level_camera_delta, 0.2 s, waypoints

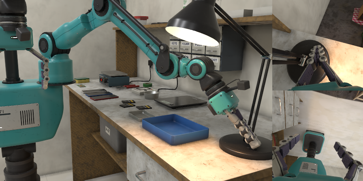R -305 139 697, 0 100 0, -90 0 -43, 116. L 328 288 721, 53 76 -37, -57 0 -82, 0. Camera 330, 0 19 98, 100 0 0

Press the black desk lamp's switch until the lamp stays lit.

R500500500500500500500 L500500500
